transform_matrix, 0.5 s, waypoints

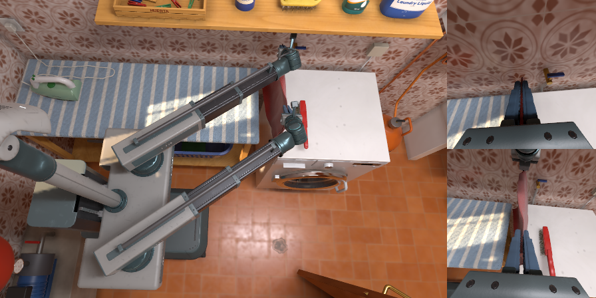R 636 442 291, 1 78 -63, 100 -1 1, 5. L 632 767 292, 0 78 -62, 100 0 -1, 4. Camera 348 -144 1400, 1 33 -95, 100 3 2
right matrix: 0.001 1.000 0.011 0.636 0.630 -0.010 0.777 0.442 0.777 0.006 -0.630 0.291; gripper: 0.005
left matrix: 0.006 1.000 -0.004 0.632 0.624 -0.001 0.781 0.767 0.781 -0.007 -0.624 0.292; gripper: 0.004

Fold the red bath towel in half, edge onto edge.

right matrix: -0.003 1.000 0.005 0.601 0.631 -0.002 0.776 0.441 0.776 0.006 -0.631 0.293; gripper: 0.000
left matrix: 0.001 1.000 -0.009 0.596 0.624 0.006 0.781 0.766 0.781 -0.007 -0.624 0.294; gripper: 0.000
